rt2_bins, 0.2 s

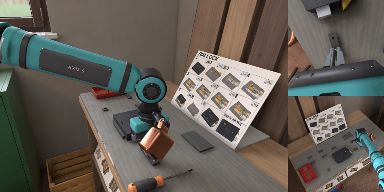R 695 -222 47, 0 0 -100, 100 3 0, 8. Camera 464 -708 478, 37 84 -41, 92 -40 0

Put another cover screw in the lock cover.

0 128 128 132 128 128 128 242
